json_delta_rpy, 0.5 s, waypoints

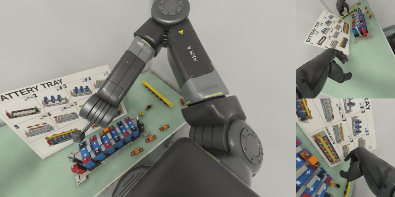R 384 -138 145, 8 -47 -88, 100 8 4, 21, tips 15 22 124, 15 72 125, 6 44 69, -10 41 61, -21 39 56. L 380 342 153, 0 0 -100, -34 94 0, 40, tips 15 -19 124, 24 -74 125, 6 -74 125, -10 -40 66, -21 -39 59. Base. Head -42 45. Camera 85 -53 531, 48 -47 -74, -67 -74 5

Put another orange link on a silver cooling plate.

{"right": {"position": {"x": 98.1, "y": -160.4, "z": 5.8}, "rotation": {"roll": 4.0, "pitch": 2.2, "yaw": 28.7}, "thumb": {"thumb_x": 0.5, "thumb_y": -0.1, "thumb_z": 0.2}, "index": {"index_x": 0.0, "index_y": -0.2, "index_z": -0.4}, "middle": {"middle_x": 0.0, "middle_y": 0.0, "middle_z": 5.0}, "ring": {"ring_x": 0.1, "ring_y": -0.6, "ring_z": 5.3}, "little": {"little_x": 0.1, "little_y": 0.1, "little_z": 3.2}}, "left": {"position": {"x": -0.9, "y": 0.3, "z": 0.2}, "thumb": {"thumb_x": 0.1, "thumb_y": 0.2, "thumb_z": 0.0}, "index": {"index_x": 0.0, "index_y": -0.1, "index_z": 0.0}, "middle": {"middle_x": 0.0, "middle_y": -0.1, "middle_z": 0.0}, "ring": {"ring_x": 0.0, "ring_y": -0.1, "ring_z": -0.3}, "little": {"little_x": 0.4, "little_y": 0.0, "little_z": -0.2}}, "base": {"forward": 0.0, "left": 0.1, "turn_left": 0.0}, "head": {"pan": 0.2, "tilt": 0.0}}
